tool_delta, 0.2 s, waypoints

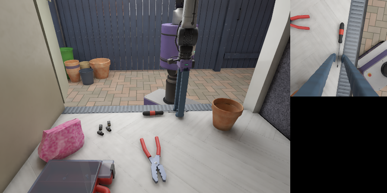R 196 519 793, -1 100 -1, -7 1 100, 32. Camera 1043, 0 47 88, 100 0 0

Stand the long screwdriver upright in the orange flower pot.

R500501508498500500475
